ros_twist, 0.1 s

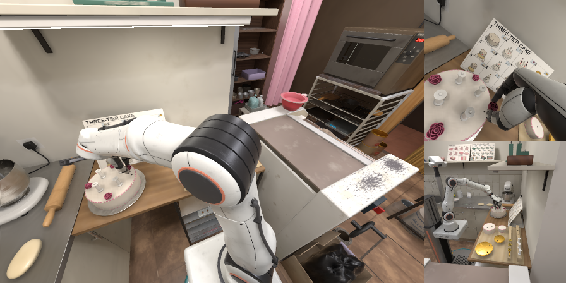R 562 360 1059, 0 0 -100, 100 2 0, 11, tips 22 43 177, 22 88 178, 9 64 88, -15 60 79, -31 59 72. Base. Camera 20 129 1599, 70 -26 -66, -35 -94 0

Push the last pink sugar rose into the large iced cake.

twist: {linear: {x: -0.001, y: 0.001, z: -0.003}, angular: {x: 0.00, y: 0.00, z: 0.00}}
gripper: {position: 0.000}
thumb: {thumb_x: 0.000, thumb_y: 0.000, thumb_z: 0.000}
index: {index_x: 0.000, index_y: 0.000, index_z: 0.000}
middle: {middle_x: 0.000, middle_y: 0.000, middle_z: 0.000}
ring: {ring_x: 0.000, ring_y: 0.000, ring_z: 0.000}
little: {little_x: 0.000, little_y: 0.000, little_z: 0.000}
cmd_vel: {linear: {x: 0.000, y: 0.000}, angular: {z: 0.00}}
